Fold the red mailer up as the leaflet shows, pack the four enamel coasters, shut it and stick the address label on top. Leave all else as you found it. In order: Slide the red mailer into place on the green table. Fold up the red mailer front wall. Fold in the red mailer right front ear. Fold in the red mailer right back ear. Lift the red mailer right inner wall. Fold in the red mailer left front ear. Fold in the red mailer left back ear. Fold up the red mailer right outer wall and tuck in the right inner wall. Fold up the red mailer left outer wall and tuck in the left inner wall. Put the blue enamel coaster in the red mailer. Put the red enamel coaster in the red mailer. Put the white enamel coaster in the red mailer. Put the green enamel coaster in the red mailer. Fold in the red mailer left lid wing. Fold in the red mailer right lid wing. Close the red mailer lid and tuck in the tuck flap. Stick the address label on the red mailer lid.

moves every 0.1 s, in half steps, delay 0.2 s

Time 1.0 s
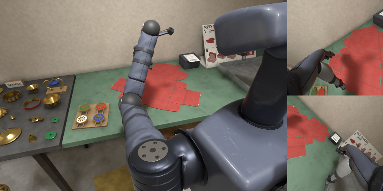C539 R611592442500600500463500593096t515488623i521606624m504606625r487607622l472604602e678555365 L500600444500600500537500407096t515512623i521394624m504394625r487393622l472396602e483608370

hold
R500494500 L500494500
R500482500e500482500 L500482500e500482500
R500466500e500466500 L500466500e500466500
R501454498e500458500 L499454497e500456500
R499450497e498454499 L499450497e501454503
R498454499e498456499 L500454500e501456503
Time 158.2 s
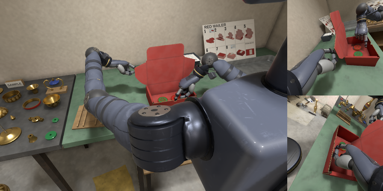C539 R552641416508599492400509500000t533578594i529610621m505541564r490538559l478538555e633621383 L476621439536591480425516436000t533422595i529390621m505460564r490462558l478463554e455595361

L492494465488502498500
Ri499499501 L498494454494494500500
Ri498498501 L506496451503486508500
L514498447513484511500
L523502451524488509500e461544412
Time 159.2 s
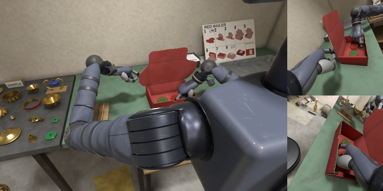C539 R551649416507600493400507500000t533578594i529610621m505541564r490538559l478538555e634623380 L481620422529596501432522430000t533422595i526392622m505460564r490462558l478463554e442610334

L548500521508502497500i504496499
Ri498498501 L544502530507502492500i504495498
L541508537511500489500
L534516545514498486500
L525522552515498482500i501495498
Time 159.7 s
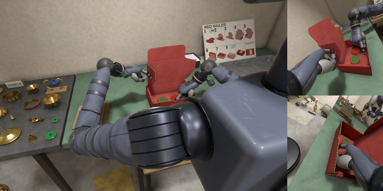C539 R551649416506600493400506500000t533578594i529610621m505541564r490538559l478538555e634623380 L493620425531594512432531433000t533422595i529393623m505460564r490462558l478463554e446614335

Rt499500500 L524514537511498489500i500495498
L534494483498502506500
L541472434491504518500i499497499
L535462415494506521500i498499500
Ri498497501 L525466426495508518500i498502501
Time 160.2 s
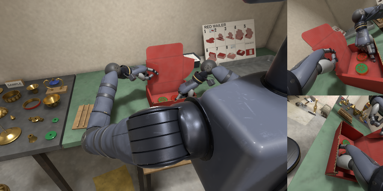C539 R551649416506600493400506500000t533578594i529610621m505541564r490538559l478538555e634623380 L501623433540589521436543436000t533422595i531389621m505460564r490462558l478463554e452619337

L511482461
Li499503501
hold
L497500501500500500500
Ri498497501
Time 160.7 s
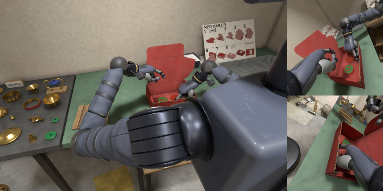C539 R551649416506600493400506500000t532578594i529610621m505541564r490538559l478538555e634623380 L507616417528595515428531438000t533422595i529389621m505460564r490462558l478463554e447616333

hold
Ri499496501
L501502503
L500502504
hold
Ri499496502
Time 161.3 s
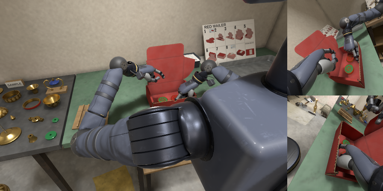C539 R551649416506600493400506500000t532578594i529610621m505541564r490538559l478538555e634623380 L507616417527595515428531438000t533422595i529390621m505460564r490462558l478463554e447616333

hold
hold
R506462502
R507416505
R509392505i500501500
R516396504500500500500i501503499
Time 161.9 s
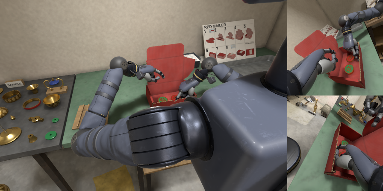C539 R552643417507599493400507500000t532578594i528607623m505541564r490538559l478538555e634622381 L507616417528595515428531438000t533422595i529390621m505460564r490462558l478463554e447616334

R539414515496504505500
R566436530492506510500 L503500499499502502500
R587464536490506515500 L508504495495508509500
R599484538491508518500 L515508489489516517500
R603492540490510520500e560504467 L519510484485520522500
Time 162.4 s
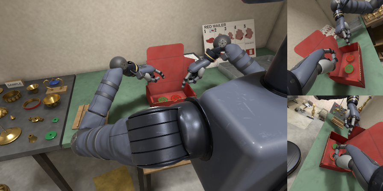C539 R563620421502599490400502503000t532578594i529610622m505541564r490538559l478538555e638612388 L507616417526595514427529438000t533422595i529390621m505460564r490462558l478463554e447616334

R601492544488510519500 L519510484485520522500
R586496561486510518500 L519510484485520522500
R567502582485510516500 L521514485485520522500
R542506596484510513500 L520528486488518521500
R516508603483510511500 L520544488488518519500
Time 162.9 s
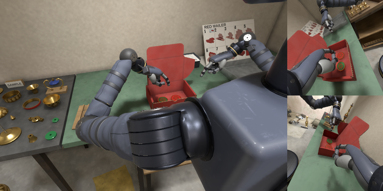C539 R588618435482596480402484513000t532578594i529610622m505541564r490538559l478538555e652611381 L512619412507600498413505451000t533422595i529390621m505460564r490462558l478463554e449610344

R487510594481510504500 L511562494491512512500
R466512583482510497500 L503576497
R439510553487508495500 L499586497
R411506519494504493500 L496588499
R429504500 L498574499
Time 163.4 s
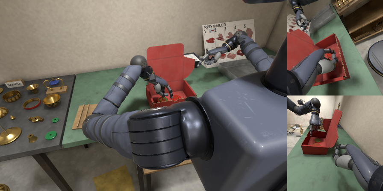C539 R588620459473590465405481525000t532578594i529610622m505541564r490538559l478538555e637599396 L515635409495599490408492461000t533422595i529390621m505460564r490462558l478463554e453612347

R473502498501502498500 L498550499
R504498489496502499500 L501528498
R519494473492500499500
R518494460497506497500
R513494451509516493500 L501508498499500504500
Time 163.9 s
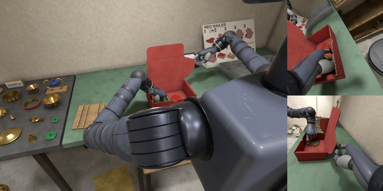C539 R577621458475589462405485528000t532578594i529610622m505541564r490538559l478538555e629597398 L514649409496600491408493461000t533422595i529391621m505460564r490462558l478463554e454618341

R508496447517520494500
R501500447526514499500 L503508499
R491504451531508503500
R480504458530502505500 Li500499500
R471502465528500506500i503500499
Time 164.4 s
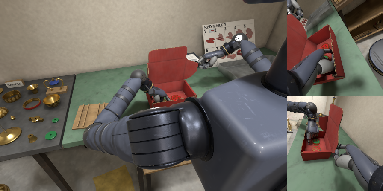C539 R580620445474594480409483538000t532578594i527610622m505541564r490538559l478538555e644611386 L514649409497600491408494461000t533422595i529391622m505460564r490462558l478463554e454618341

R460498476519498505500
R453496484511496504500i504503498 Li499498499
R448498495506498507500i505505498 Li499498499
R448500506503500508500 Li499497499
R449506516504500512500i504505499
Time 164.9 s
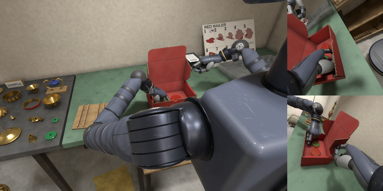C539 R572620439470595498410473535000t532578594i527606622m505541564r490538559l478538555e648618378 L514649410497600491408494461000t533422595i529391622m505460564r490462558l478463554e454618341

R451512526506500517500i502505499
R457518533507502520500i501505499
R463520529507502520500
R474504484501500503500
R486482432498496482500i499502499
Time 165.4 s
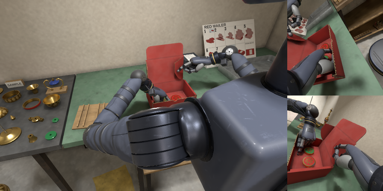C539 R557622445456590504416458534000t532578594i532610621m505541564r490538559l478538555e639623378 L514649409497600491408494461000t533422595i529389621m505460564r490462558l478463554e454618341

R499466409501494477500i498501499 Li499499500
R508462413504492480500i497499500
R508476447i498498501
Ri499498501
hold
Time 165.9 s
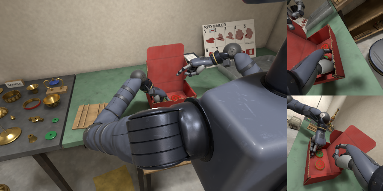C539 R555616427468595504410468529000t532578594i529612620m505541564r490538559l478538555e642622377 L514649409497600491408494461000t533422595i528389621m505460564r490462558l478463554e454618341

R501502503
Li500499499
hold
L501506498
L500476500i499500500
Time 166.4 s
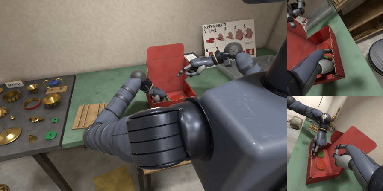C539 R555616426468595503410469529000t532578594i529610621m505541564r490538559l478538555e643622377 L514649409497600491408494461000t533422595i529389621m505460564r490462558l478463554e454618341

L497432501
L495400502i500501501
L492394499
L476400501501498498500
L455408504504496495500
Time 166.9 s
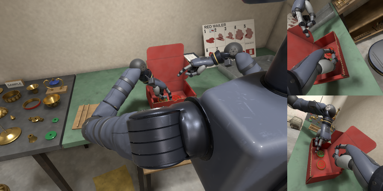C539 R556616426468595503410469529000t532578594i529610621m505541564r490538559l478538555e643622377 L513634410495599491408492461000t533422595i528389621m505460564r490462558l478463554e453613345

L438418504507494494500
L429426505508494495500
Re521480508 L449450504506494496500
Re545456516 L480480501
Re553444518
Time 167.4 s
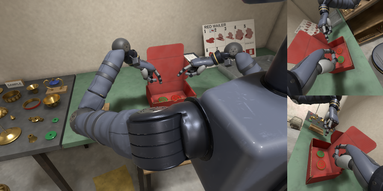C539 R555616426468595503410469529000t532578594i529610621m505541564r490538559l478538555e643622377 L499610411500600497410499456000t533422595i528390622m505460564r490462558l478463554e446603346

R502500501500500500500e549440517 L502500501
Re543440517
Re539440515
Re534440513
Re528440511
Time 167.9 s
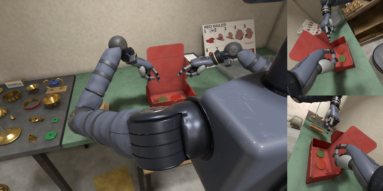C539 R555616426469595503409469529000t532578594i529610621m505541564r490538559l478538555e656607381 L498609411500600497410499455000t533422595i528390622m505460564r490462558l478463554e444602345

Re524442511
Re520444510
Re515442510
Re512446509
Re510446508
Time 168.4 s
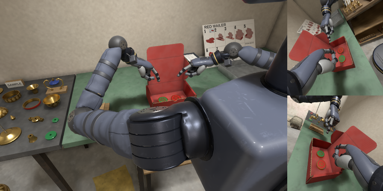C539 R556616426469595503409469529000t532578594i529610621m505541564r490538559l478538555e663591385 L498609411500600497410499455000t533422595i528390622m505460564r490462558l478463554e444602345

Re508444507
Re504452506
Re502454505
Re500446506
Re497446507
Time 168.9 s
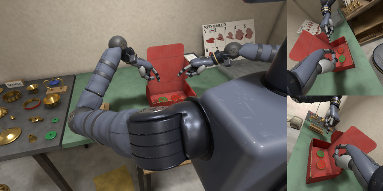C539 R556616426469595503409469529000t532578594i529610621m505541564r490538559l478538555e666576387 L498609411500600497410499455000t533422595i528390622m505460564r490462558l478463554e444602345

Re494450504 Le500498500
R498500499504502501500e495458502 L489488500501500498500
R499504497510508506500e501468496 L469468503504498495500
R496504494515512510500 L454450503507494494500
R494504489517510511500 L452444507506492496500
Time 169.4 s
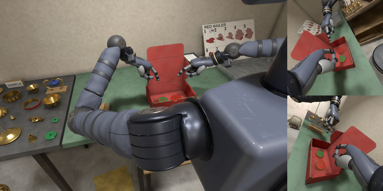C539 R555616426468594506410467530000t532578594i529610621m505541564r490538559l478538555e665563388 L497608411501600497411500455000t533422595i528390622m505460564r490462558l478463554e444602345

R492504486515508510500e516542491 L459448516505494498500
R495504492515510512500e518566486 L465450523505494498500e498480506
R497506497518512514500 L473446541503490499500e506466528
R493508495522514515500 L479438565499488502500e519446555
R493506497524516516500 L489434579499488502500e532436566
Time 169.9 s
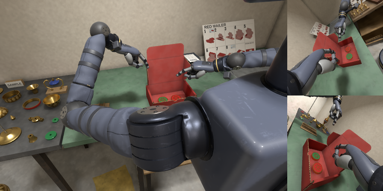C539 R553617424459588523418453532000t532578594i529610621m505541564r490538559l478538555e668568386 L485593416505600503414506450000t533422595i529390622m505460564r490462558l478463554e441595346

R492506499526518516500 L500436584499486502500
R487504501526518516500 L523450580499488504500
R483504504524518516500 L554470570
R476500517522520515500 L579488563501496503500
R465494534520524514500 L590498554
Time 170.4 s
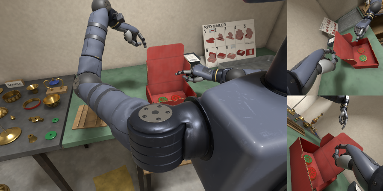C539 R551618425453575546429437532000t532578594i529610621m505541564r490538559l478538555e669595378 L485578435504600501420504441000t533422595i529390622m505460564r490462558l478463554e451579362

R455488549516524515500e430568509 L590520539
R447484559510524513500 L579546522
R455486555506518507500 L554546504
R475494542503508503500 L524520488
R493500523 L509502471
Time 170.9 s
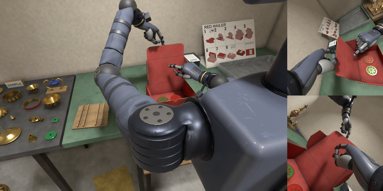C539 R540615438457560568447423535000t532578594i529610621m505541564r490538559l478538555e653615378 L509582448502600501421503439000t533422595i529390622m505460564r490462558l478463554e465577372

R498502506502502501500 L510496459
R498502499502504501500 L510502457504500500500
L507510460512500502500
R499504504 L506518462514502503500i503500500
R500508506 L508526462514504503500i503501500e471532469
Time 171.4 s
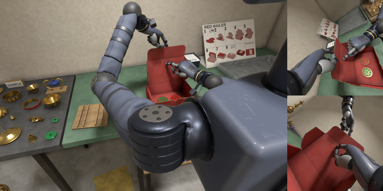C539 R538615442459558570450421535000t532578594i530610621m505541564r490538559l478538555e647618379 L512584439502600505421505439000t533422595i526389621m505460564r490462558l478463554e462583369

R500516506i498500500 L509532467510502502500i504502500
R498526506496502499500 L506536472506502502500
R499534504 L505540481i504504501
R501538503 L505542487i505504502
R501542503498500499500i498496502 L504542491i505504502
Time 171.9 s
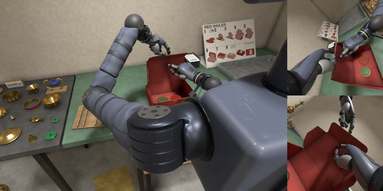C539 R537618441458558570450421535000t532578594i530613620m505541564r490538559l478538555e647620377 L514590431501599517421511440000t533422595i527387620m505460564r490462558l478463554e455592361

R502542501500500500500i498495502 L501542496i504505502
R505536482499506502500e496526471 L501542503499502502500
R510526457498512506500i498496501e499532459 L499544508501502503500i502505501
R511514433495518507500i500500499e496538449 L498542512505500504500
R510504420493524506500i501502499e487542446 L497540514509500505500i500503501
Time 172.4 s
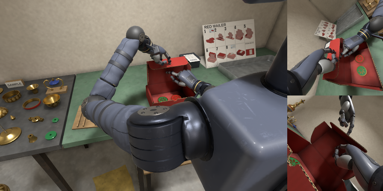C539 R538628438459557571452420536000t532578594i528608622m505541564r490538559l478538555e646626371 L514600429501599517421511440000t533422595i532391621m505460564r490462558l478463554e453598357

R509496416490526505500e477540448 L496538516512500507500i499503501
R511490416484528502500e469538452 L493534519517500507500i499504502
R509478428478526500500 L495510507i499503501
R502466445475522497500 L501476486491498501500i498503501
R497454454474520496500 L504448480479498498500i498502501
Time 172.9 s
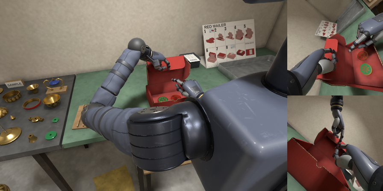C539 R542627416473563573467423554000t532578594i529610621m505541564r490538559l478538555e642637356 L514608433499596528420516442000t533422595i532391621m505460564r490462558l478463554e453604353

R495444457471520497500 L502434488477500498500i498501501
R492428465473518498500e379508518 L500428506478500496500i497501501
R487412473479514498500e367490534 L495426524478500496500i497499500
R486404482484510498500e367470549 L494444526482500497500i498498499
R488404487486508499500e384440577 L499476513i500497499
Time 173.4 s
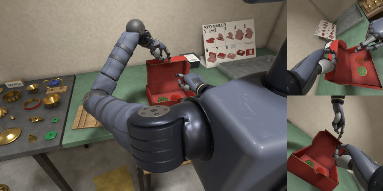C539 R541612404486579559478439576000t532578594i529610621m505541564r490538559l478538555e618643355 L514592430501599511420508440000t533422595i529393623m505460564r490462558l478463554e455595360

R493428491490506498500e427440572 L501496503
R498468495e470468533
Re495492507
hold
R500500500
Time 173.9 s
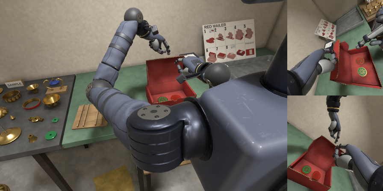C539 R539595401490585552482447583000t532578594i529610621m505541564r490538559l478538555e594632370 L514587433502600505420505440000t533422595i529390622m505460564r490462558l478463554e458588365

hold
L498500499
R500500500 L499500497
hold
hold
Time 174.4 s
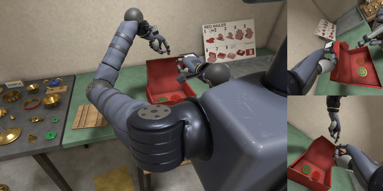C539 R539595401490585552482447583000t532578594i529610621m505541564r490538559l478538555e594632370 L514587433502600505420505440000t533422595i529390622m505460564r490462558l478463554e458588365

L498500506498500499500
L488502530491504496500
L480506557481508495500
L478516569476508495500
L481528566476508495500
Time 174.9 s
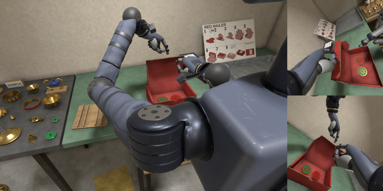C539 R539595401490585552482447583000t532578594i529610621m505541564r490538559l478538555e594632370 L512587435503600502420504440000t533422595i529390622m505460564r490462558l478463554e459586367

R500500500 L486546553481508495500
L493556534484508496500
L501544503488508493500
L510524474493506491500
L510518452497502492500
